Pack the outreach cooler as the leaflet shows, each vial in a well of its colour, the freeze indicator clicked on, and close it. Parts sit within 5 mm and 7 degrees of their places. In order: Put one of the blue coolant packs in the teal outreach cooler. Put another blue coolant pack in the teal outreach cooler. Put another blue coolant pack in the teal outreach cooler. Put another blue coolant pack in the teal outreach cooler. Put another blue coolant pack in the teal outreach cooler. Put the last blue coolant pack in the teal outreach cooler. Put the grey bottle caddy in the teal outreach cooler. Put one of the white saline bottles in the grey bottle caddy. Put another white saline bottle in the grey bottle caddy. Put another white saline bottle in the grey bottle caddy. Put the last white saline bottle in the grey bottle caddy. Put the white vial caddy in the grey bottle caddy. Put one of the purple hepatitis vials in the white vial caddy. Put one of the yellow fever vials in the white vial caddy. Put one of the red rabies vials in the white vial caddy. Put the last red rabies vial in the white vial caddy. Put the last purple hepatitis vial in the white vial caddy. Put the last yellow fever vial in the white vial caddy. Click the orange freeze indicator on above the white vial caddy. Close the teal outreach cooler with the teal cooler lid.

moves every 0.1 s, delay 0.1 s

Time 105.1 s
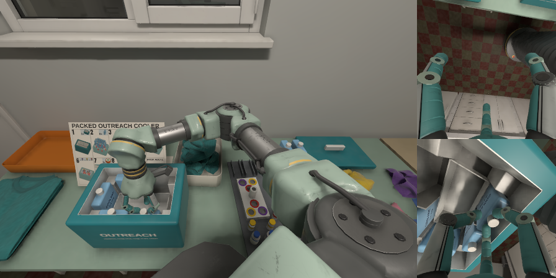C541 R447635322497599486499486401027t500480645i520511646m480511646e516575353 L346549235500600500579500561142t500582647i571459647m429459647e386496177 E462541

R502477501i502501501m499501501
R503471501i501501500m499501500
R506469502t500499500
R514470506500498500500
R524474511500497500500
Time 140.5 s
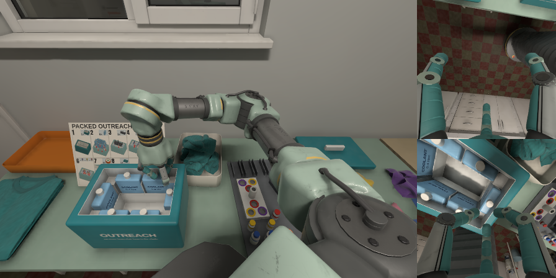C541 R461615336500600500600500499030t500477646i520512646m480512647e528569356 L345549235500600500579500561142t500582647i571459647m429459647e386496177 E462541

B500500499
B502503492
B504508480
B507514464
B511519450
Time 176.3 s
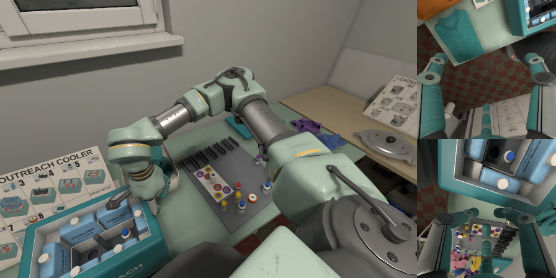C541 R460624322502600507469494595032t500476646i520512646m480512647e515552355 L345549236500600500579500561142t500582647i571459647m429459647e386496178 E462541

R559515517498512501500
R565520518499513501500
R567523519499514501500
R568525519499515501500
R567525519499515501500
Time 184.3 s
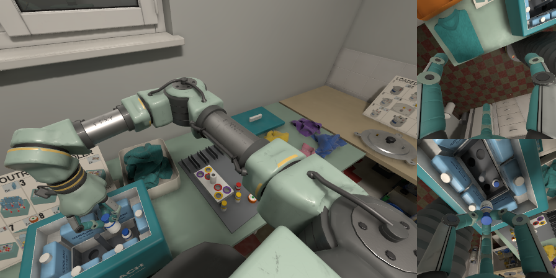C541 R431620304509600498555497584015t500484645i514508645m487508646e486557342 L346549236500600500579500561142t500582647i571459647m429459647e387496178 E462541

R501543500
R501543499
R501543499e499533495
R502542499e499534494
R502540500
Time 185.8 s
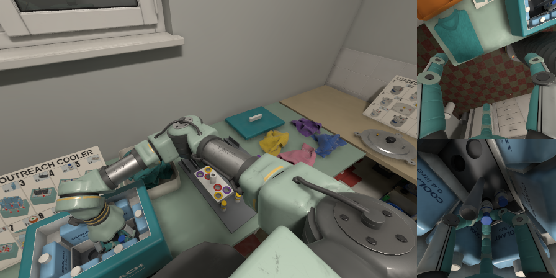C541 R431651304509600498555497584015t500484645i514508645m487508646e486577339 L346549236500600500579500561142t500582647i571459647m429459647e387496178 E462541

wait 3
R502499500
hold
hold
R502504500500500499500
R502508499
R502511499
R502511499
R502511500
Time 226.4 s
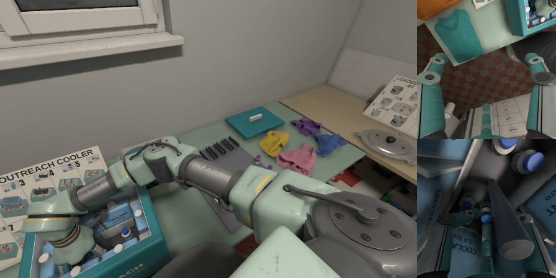C541 R409657292498600490555493417026t500478646i518510646m482510646e473583325 L346549236500600500579500561142t500582647i571459647m429459647e387496178 E462541

R502465499i502501500m498501500
R502456499t500499501
R501448499m498501501
R501443500
R503443501
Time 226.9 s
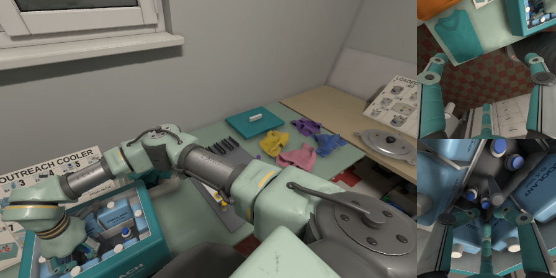C541 R409643292497600490555494417029t500477647i520511646m481511646e473575328 L346549236500600500579500561142t500582647i571459647m429459647e387496178 E462541

R506444504500501500500
R514453510500502500500t500494500i505503501m495503500
R524466520500504500500
R536481530500505499500m496502500
R545492539501506499500
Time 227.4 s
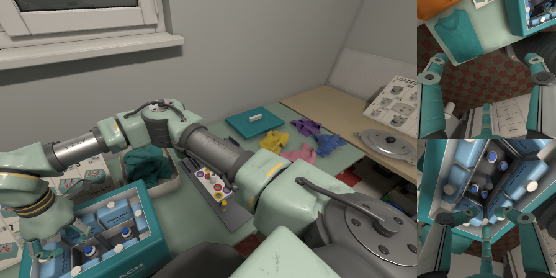C541 R412622295497600491553494415038t500473647i523513647m477514647e476561334 L346549236500600500579500561142t500582647i571459647m429459647e387496178 E462541

R551499544501507499500
R554502546501507499500
R555503546501508498500
R554503546501508498500
R554504546502508498500
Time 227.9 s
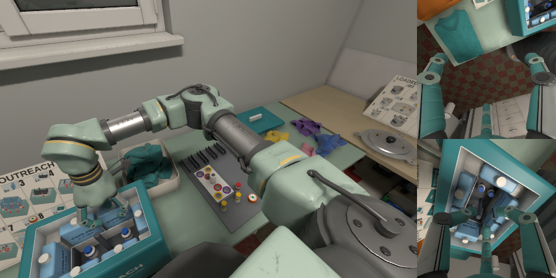C541 R434621314498600492543494410041t500471647i525514647m475514647e501559350 L346549236500600500579500561142t500582647i571459647m429459647e386496177 E462541

R554504546502508499500
R555506546502507499500
R554508546501507499500
R554511546501507499500
R553515545501508499500
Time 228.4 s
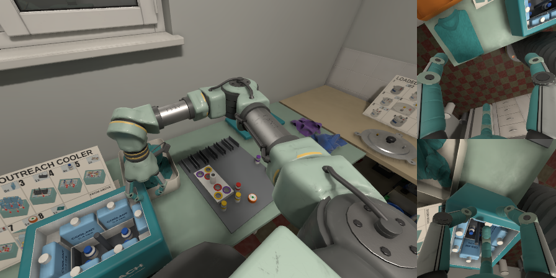C541 R453624331498600495534496406041t500471647i525514647m475514647e521559356 L346549236500600500579500561142t500582647i571459647m429459647e386496177 E462541

R552518544502508499500
R551522544502507499500
R550524544502507499500
R551526544502507499500
R551526543502507499500
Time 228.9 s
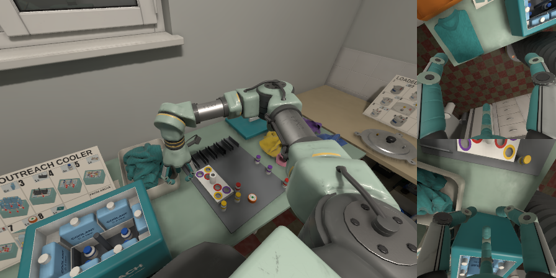C541 R474632349499600496524497403041t500471647i525514647m475514647e545562357 L345549235500600500579500561142t500582647i571459647m429459647e386496177 E462541

R551526543502507499500
R549525542502507500500
R547524540502507500500
R541524535501506500500
R533525527501505499500
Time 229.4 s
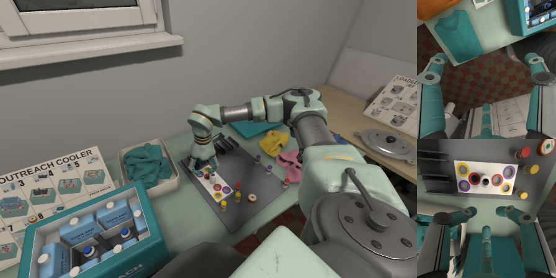C541 R496644369499600499513499401041t500471647i525514647m475514647e564567353 L345549236500600500579500561142t500582647i571459647m429459647e386496177 E462541

R522525518
R512522510501502500500
R506517504
R502510501
R501505499
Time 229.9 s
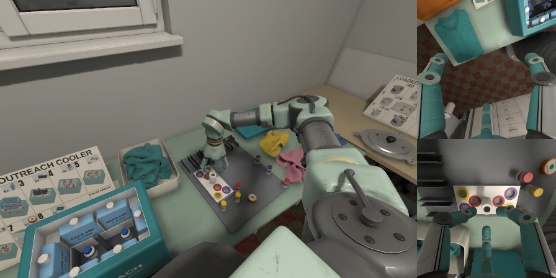C541 R504653375500600499509499400041t500471647i525514647m475514647e566570351 L345549236500600500579500561142t500582647i571459647m429459647e386496177 E462541

R500502499
hold
hold
hold
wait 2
R500499498
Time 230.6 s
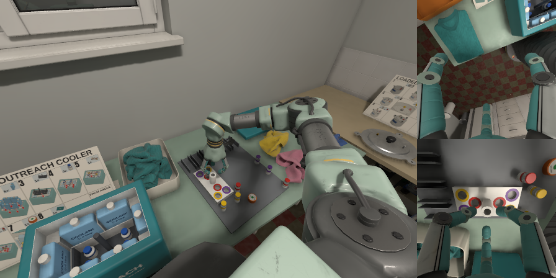C541 R504655375500600500509500400041t500471647i525514647m475514647e566571351 L345549236500600500579500561142t500582647i571459647m429459647e386496177 E462541

hold
hold
R500499499
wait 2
R499507497
R498515495t500501500m501500500
R498523495
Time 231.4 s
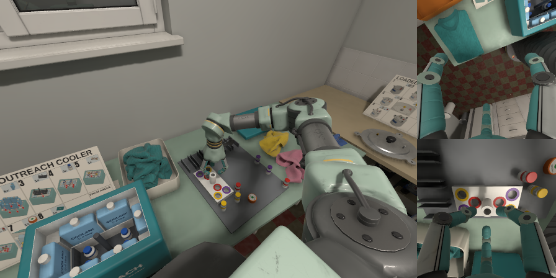C541 R503656375500600500509500400041t500471647i525514647m475514647e566571352 L345549236500600500579500561142t500582647i571459647m429459647e386496177 E462541

R499524497i498499499m501499499
R500521499501500499500t500501500i499500500m501499500
R501517499
hold
hold
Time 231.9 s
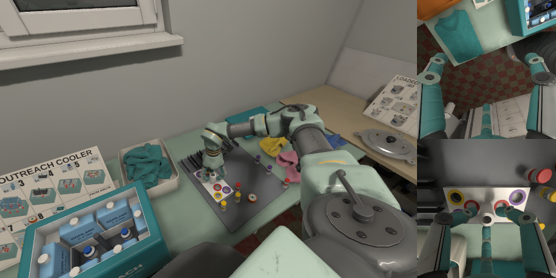C541 R503666374501600500509500400038t500473647i524514647m477513647e563577351 L345549236500600500579500561142t500582647i571459647m429459647e386496177 E462541

R501500499
Rt500505500i496497500m504498500
Ri495497500m505497500
Rt500505500i495497500m505497500
Rt500505500i495497500m505497500
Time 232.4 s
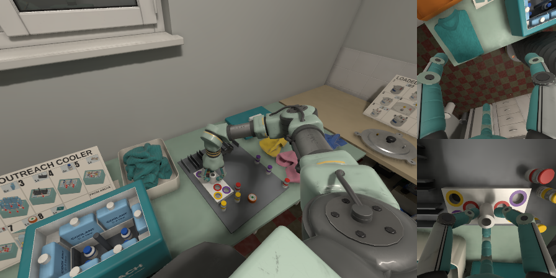C541 R503666374501600500509500400029t500477647i520511647m481511647e563577351 L345549236500600500579500561142t500582647i571459647m429459647e386496177 E462541

Rt500504499i495497498m505497498
Rt500510495i487492493m512493493
Rt500516492i480488488m520489488
Rt500517491i479488487m520488487
R500496499t500516492m520489488
R500487499m519489489
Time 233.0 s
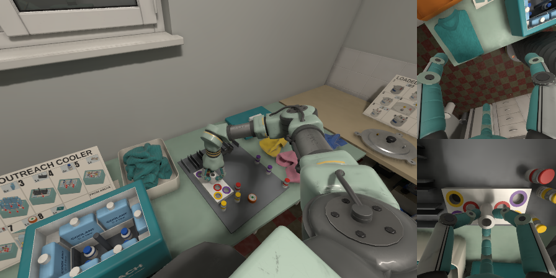C541 R503666374501600500509500400024t500480646i518510646m483509646e563577351 L345549236500600500579500561142t500582647i571459647m429459647e386496177 E462541

R500475499
R501460500
R501449499
R501442499
R500439498
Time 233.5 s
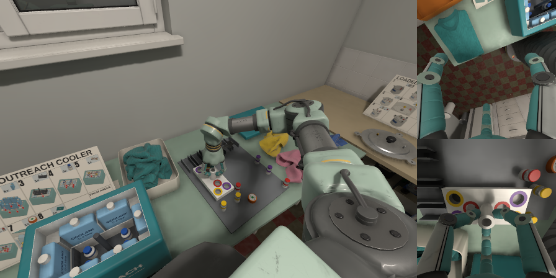C541 R503656374500600500509500400024t500480646i518511646m483509646e565572351 L345549236500600500579500561142t500582647i571459647m429459647e386496177 E462541

R498438497499499500500
R495439494499497500500
R485445486500492500500
R475453477500487500500
R463462467500481500500
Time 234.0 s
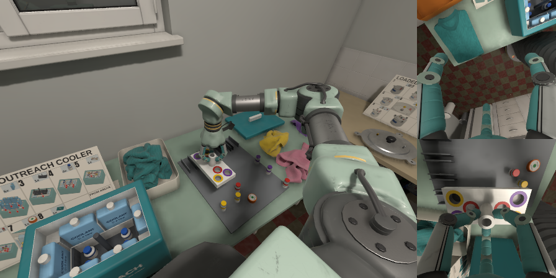C541 R500629372500600500514500401024t500480646i517511646m483509646e566559352 L345549236500600500579500561142t500582647i571459647m429459647e386496177 E462541

R455467460500478500500e462482510
R451471456500475500500i480487487m520491489
R449472454500475500500
R449474454500474500500
R449476454499474500500
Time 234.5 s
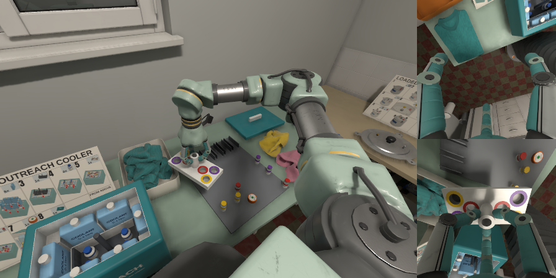C541 R481617356500600501545500411024t500480646i518510646m484510646e549553357 L345549236500600500579500561142t500582647i571459647m429459647e386496177 E462541

R450480454499474500500
R450483455500474500500i479488488m518488489
R450487454500475500500
R450489454500475500500
R449490454500475501500
